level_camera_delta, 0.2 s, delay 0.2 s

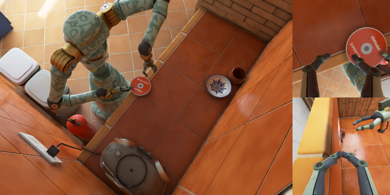R -96 1063 439, 98 0 21, 0 -100 0, 0, tips 0 -4 96, 0 3 96. L 10 1006 500, 16 94 -30, -88 0 -48, 37, tips 0 24 97, 0 -24 97. Camera 1093, -1 94 34, 100 1 0

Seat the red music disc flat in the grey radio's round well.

R542438443501523501500t500514492i500483490 L572460554500500500500t500501500i500499500
